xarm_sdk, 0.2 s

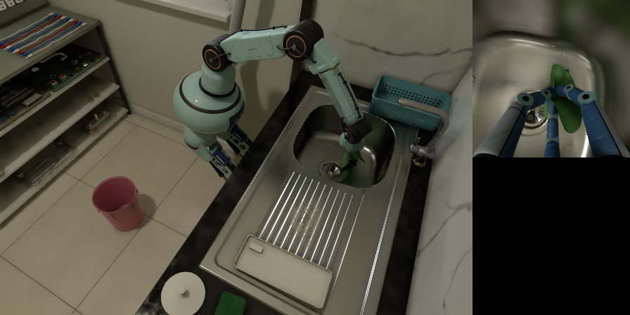R 551 24 736, 1 47 -88, 95 -28 -14, 6, tips 0 -1 146, 10 11 148, -12 11 142. Base. Camera 543 -959 1714, -31 56 -77, 88 47 -1
arm.set_servo_cartesian([551.0, 24.5, 736.5, -170.9, -26.8, 69.2])
arm.set_gripper_position(33)
arm.move_thumb(0.0, -0.9, 146.2)
arm.move_index(9.8, 11.2, 147.6)
arm.move_middle(-12.3, 11.0, 141.8)
base.move(0.0, 0.0, 0.0)

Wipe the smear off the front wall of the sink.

arm.set_servo_cartesian([526.1, 23.7, 740.3, -163.0, -21.3, 67.4])
arm.set_gripper_position(85)
arm.move_thumb(0.0, 22.5, 129.8)
arm.move_index(-19.0, -11.3, 123.3)
arm.move_middle(0.2, 0.1, 132.5)
